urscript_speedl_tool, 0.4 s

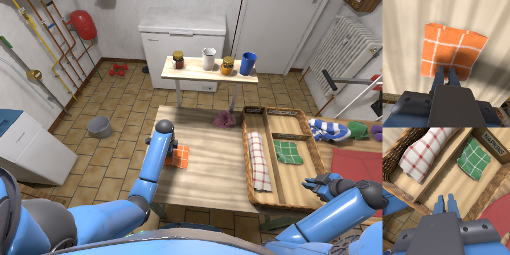R 475 683 210, -11 91 41, 72 -21 66, 12. L -110 787 404, 0 100 0, -10 0 -100, 15. Base. Head 6 54. Camera 817, 0 81 58, 100 0 0

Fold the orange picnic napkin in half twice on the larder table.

speedl(in_tool([0.000, 0.000, 0.000, 0.00, 0.00, 0.00]), a=5) # right
rq_move(222) # right
speedl(in_tool([0.000, -0.001, 0.025, 0.00, 0.00, 0.00]), a=5) # left
rq_move(215) # left
set_base([0.000, 0.000, 0.000])
set_head([0.00, 0.00])
